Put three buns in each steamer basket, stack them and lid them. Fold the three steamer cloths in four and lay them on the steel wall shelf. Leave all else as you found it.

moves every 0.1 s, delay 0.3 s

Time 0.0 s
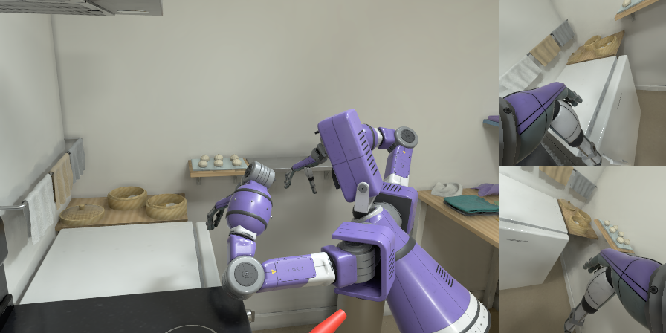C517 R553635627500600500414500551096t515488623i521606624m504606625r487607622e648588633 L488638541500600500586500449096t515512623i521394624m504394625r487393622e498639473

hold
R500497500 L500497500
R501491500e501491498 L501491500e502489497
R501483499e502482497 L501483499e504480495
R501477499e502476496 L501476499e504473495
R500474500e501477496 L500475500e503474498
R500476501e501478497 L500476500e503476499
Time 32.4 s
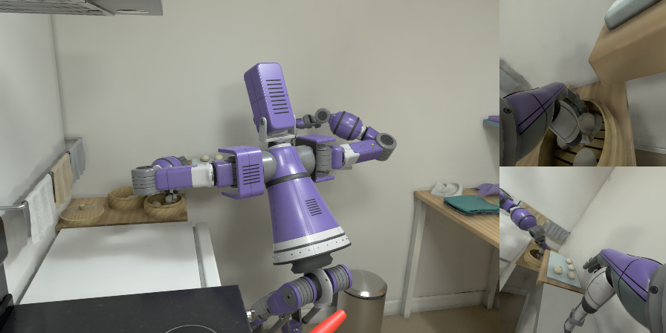C517 R539607709454588509413453517096t515488623i521606624m504606625r487607622e646605678 L416669681491599511567514427033t515479624i524432625m507431624r490459560e414615585

L500501500
L500503500
L500504500
L500505500
L500505500
L500505500
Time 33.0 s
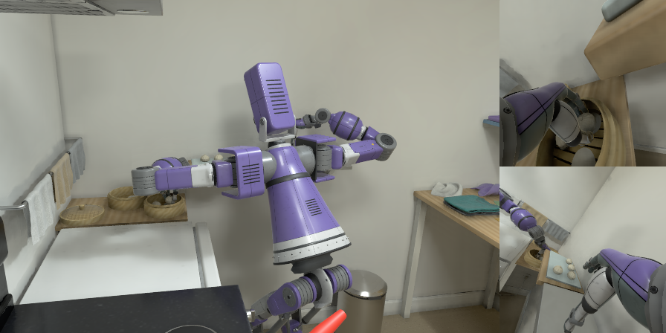C517 R539607709454588509413453517096t515488623i521606624m504606625r487607622e646605678 L416670681491599511567514427033t515479624i524432625m507431624r490459560e414616585

L500503500
hold
hold
L500500500i499503499
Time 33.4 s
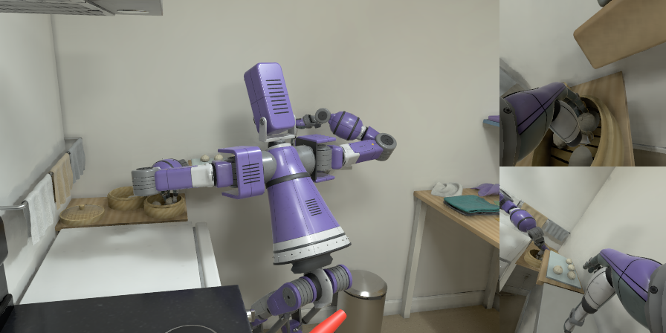C517 R539607709454588509413453517096t515488623i521606624m504606625r487607622e646605678 L416672681491599511567514427033t515479624i524432625m507431624r490459560e414616585

Lt500498500i500502500
Lt500501500i500499500m500499500
hold
Lt500502500i500498500m500498500
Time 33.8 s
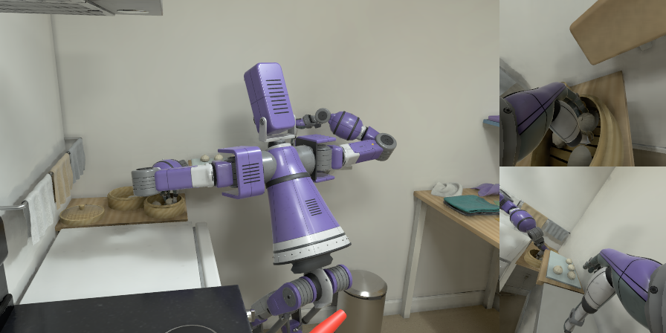C517 R539607709454588509413453517096t515488623i521606624m504606625r487607622e646605678 L416672681491599511567514427033t515479624i524432625m507431624r490459560e414616585

Lt500502500i500498500m500497500
Lt500503500i500497500m500496500
Lt500504500i500493500m500494501r500501503
Lt500502500r500501504
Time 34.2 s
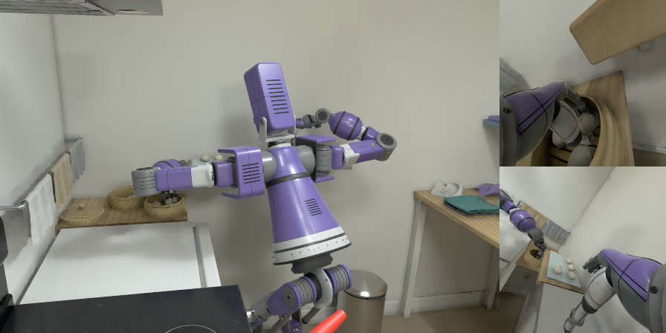C517 R539607709454588509413453517096t515488623i521606624m504606625r487607622e646605678 L416672681491599511567514427037t515481624i524430626m507429624r490459560e414616585

Lr500501505
Li499498500
Lr500500502
hold
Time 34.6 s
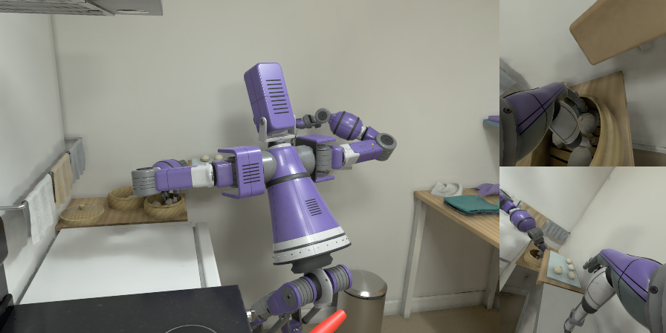C517 R539607709454588509413453517096t515488623i521606624m504606625r487607622e646605678 L416672681491599511567514427046t514485624i524423626m507423625r490460563e414616585

hold
L501494501m499499500
L501488501
L501479501m500499500
L500472500
L500463500499501500500
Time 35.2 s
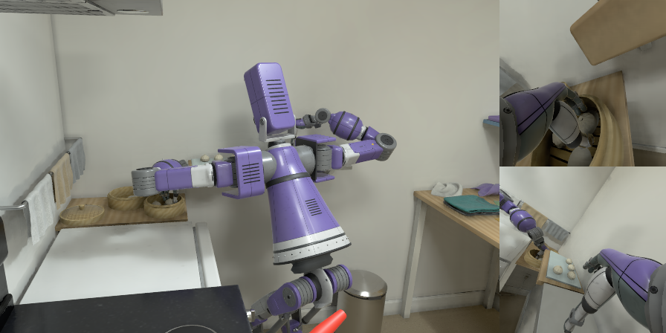C517 R539607709454588509413453517096t515488623i521606624m504606625r487607622e646605678 L416671681491599511567514427047t514485624i523422626m507423625r490460566e414616585

L500456500499502500500t501502500i500498500m500498500e499485498
L501454499499504499500e500484498
L503455498498506498500t500502500i500498500m500498500e500486498
L504455499497507498500t500503500i500497500m500497500
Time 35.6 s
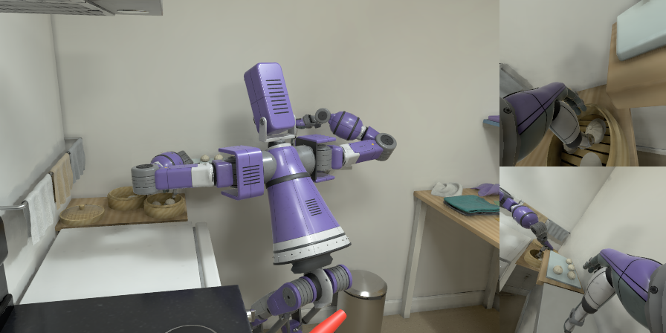C517 R539607709454588509413453517096t515488623i521606624m504606625r487607622e646605678 L416660681491599511566514427048t514485624i523422626m507422625r490460566e414613585

L505457501497508499500
L510459502498509499500t500503500i500497500m500497500
L517462503499510499500
L525464504499510499500
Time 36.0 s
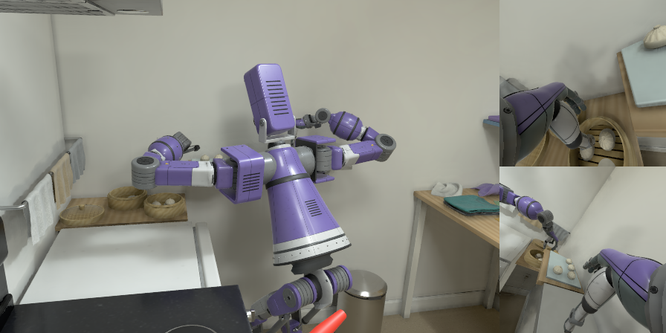C517 R539607709454588509413453517096t515488623i521606624m504606625r487607622e646606678 L417641681493599509561511421052t515487624i523420626m506419625r490460566e414607585

L531469504500510500500
L537477507499508500500
L541486509499505500500e502484527
L544492513498502499500
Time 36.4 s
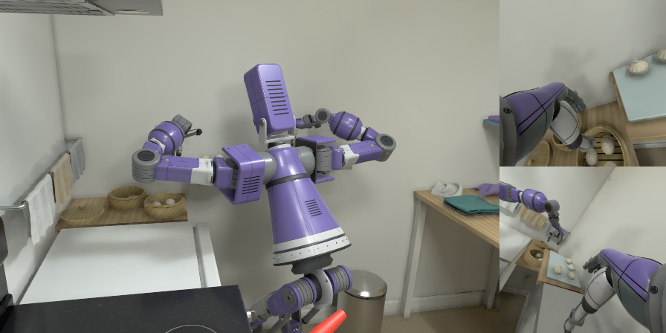C517 R539607709454588509413453517096t515488623i521606624m504606625r487607622e646606678 L424625682496600508550509414058t515489624i523417626m507417625r490460566e414602589

L544497514
L543500515498500499500
L543501514
L544500514498500499500
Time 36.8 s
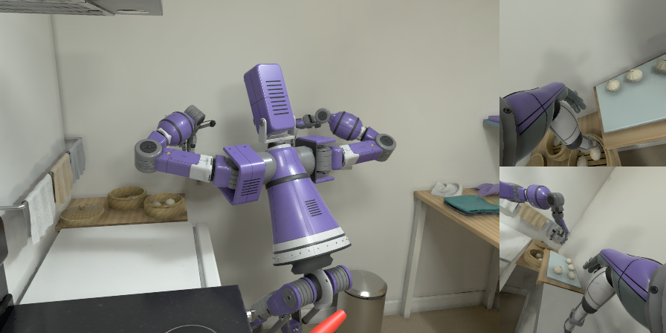C517 R539607709454588509413453517096t515488623i521606624m504606625r487607622e646606678 L440618686496600507543507410058t515490624i523417626m507417625r490460566e414596600

L544498514
L544499515498500499500e518483539
L543500515
L542501514499500499500
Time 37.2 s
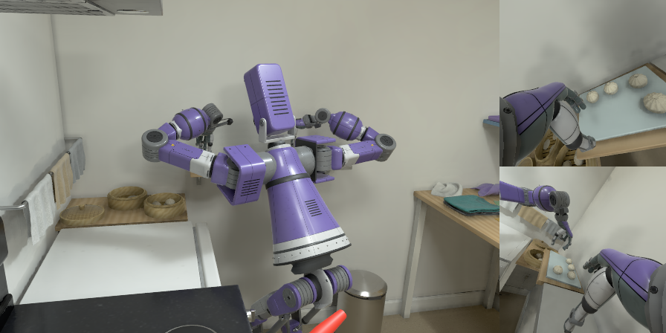C517 R539607709454588509413453517096t515488623i521606624m504606625r487607622e646606678 L458618692497600504543505410058t515490624i523417626m507417625r490460566e418591617

L543502514499500499500
L540508512498500499500
L536517511
L523525507
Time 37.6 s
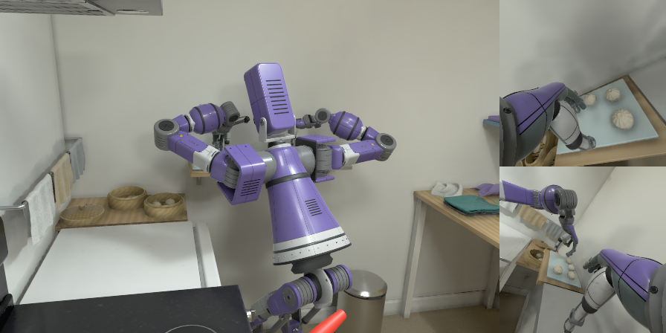C517 R539607709454588509413453517096t515488623i521606624m504606625r487607622e646605678 L476618699499600502543502410058t515490624i523417626m507417625r490460566e426585633

L508527504500500499500
L500524501
L499518499
L500509499
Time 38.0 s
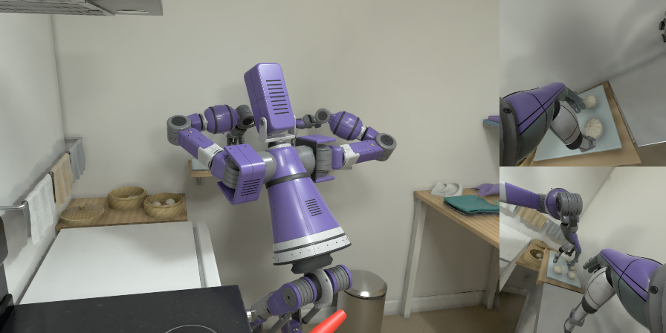C517 R539607709454588509413453517096t515488623i521606624m504606625r487607622e646605678 L490624704499600500543500410058t515490624i523417626m507417625r490460566e434584646

hold
hold
hold
Lt500494500i500505500m500505500
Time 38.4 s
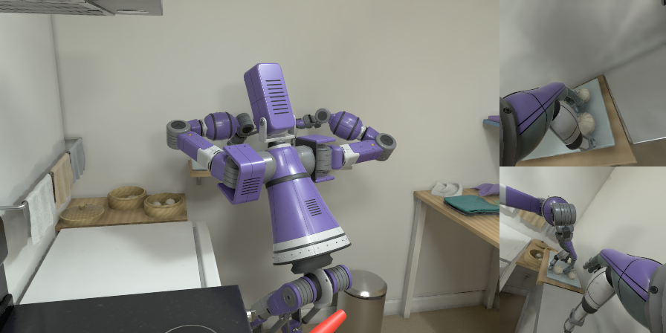C517 R539607709454588509413453517096t515488623i521606624m504606625r487607622e646605678 L490631704500600500543500410058t515490624i523417626m507417625r490460566e433589647

hold
Lm500505500
Lt500496500i500505500m500505500
Lt500496500i500505500m500505500
Li500505500m500505500
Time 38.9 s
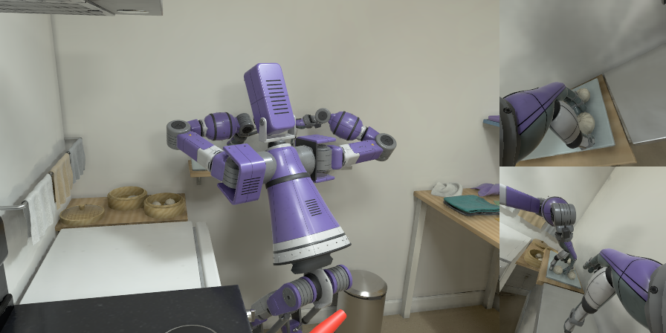C517 R539607709454588509413453517096t515488623i521606624m504606625r487607622e646605678 L490631704500600500543500410049t515485624i523421626m506421625r490460566e433589647

Lt500496500i500506500m500505500
Lt500496500i500506500m500505500
Lt500501500i500506500m500500499
Lt500498499i500502499m500502499
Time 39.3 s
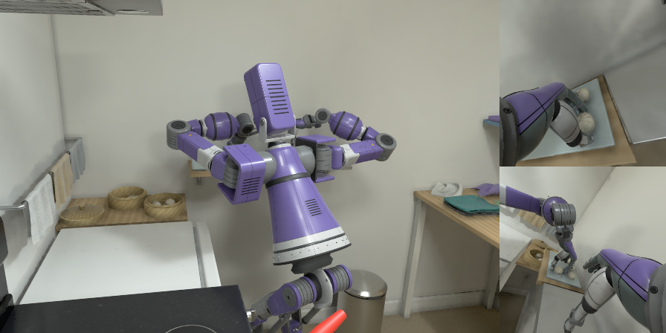C517 R539607709454588509413453517096t515488623i521606624m504606625r487607622e646605678 L490631704500600500543500410040t515481624i523427626m506426626r490460566e433589647

Lt500494499i500502499m500503499r500500498
Li500500499r500500497
Li500501500m500502500
L500497500t500496500r500499497
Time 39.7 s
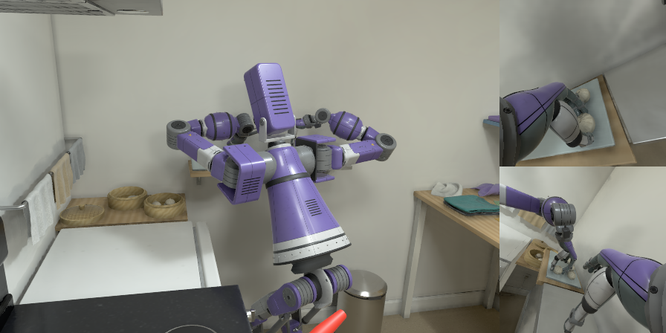C517 R539607709454588509413453517096t515488623i521606624m504606625r487607622e646605678 L490631704500600500543500410037t515482624i524430625m506428625r490460566e433589647

L499491500
L499483500
L499476500t500495499i500503499m500504499
L493471498e498484490
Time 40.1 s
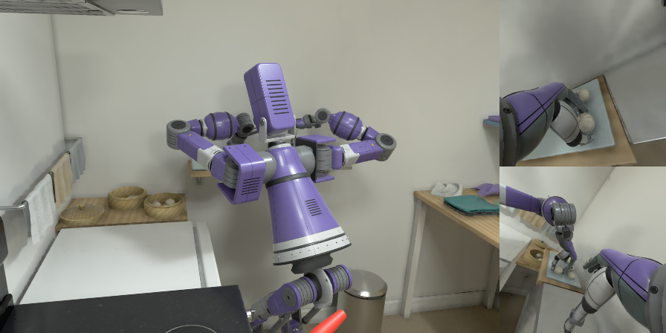C517 R539607709454588509413453517096t515488623i521606624m504606625r487607622e646605678 L490630704500600500543500410036t515480624i524430625m507428625r490459562e433589647

L482472493500501500500
L470479488501502500500
L461491484
L456498483501502501500
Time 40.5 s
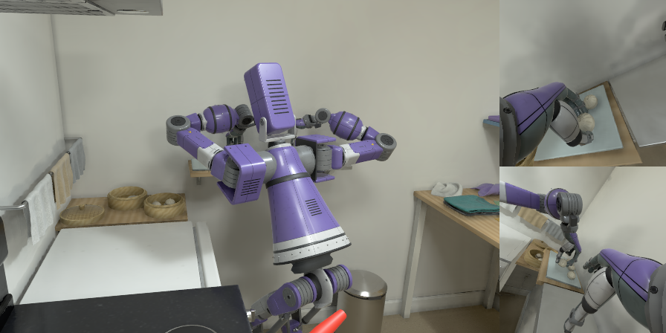C517 R539607709454588509413453517096t515488623i521606624m504606625r487607622e646605678 L488620703500600500543500410034t515479624i524431625m507429625r490459561e433584645

L456500483501502501500t501495499i499502500r500500499
L456500483
L457499483501501500500
L456500483501502501500
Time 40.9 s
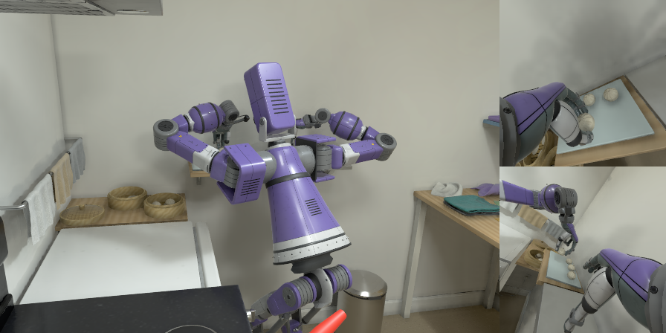C517 R539607709454588509413453517096t515488623i521606624m504606625r487607622e646605678 L472617696499600501540502408034t515479624i524431625m507430625r490459561e424585631

L456500484
L458501484500502501500e491512458
L458500483e494510458
L458501482501501500500
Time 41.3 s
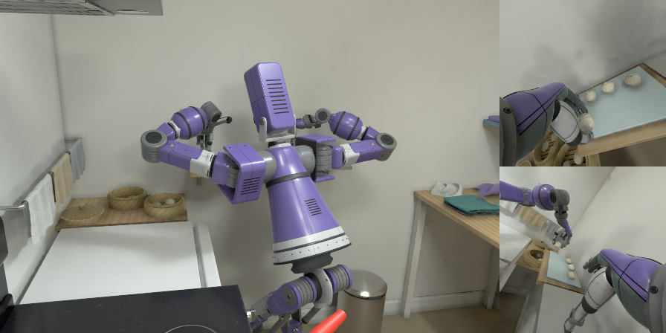C517 R539607709454588509413453517096t515488623i521606624m504606625r487607622e646605678 L454617689499600503538503408033t516479624i523431625m507430625r490459560e416592613

L457502482501502500500
L461510482500503500500
L467519480499503500500
L474529479498504500500
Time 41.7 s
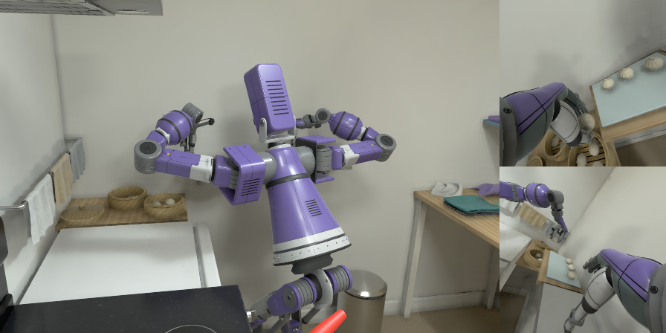C517 R539607709454588509413453517096t515488623i521606624m504606625r487607622e646606678 L437617681499600504536504407033t516478624i523431625m507430625r490459560e414597596

L477535477497505500500
L480538480498505499500
L484540485498505499500
L489544490498505500500
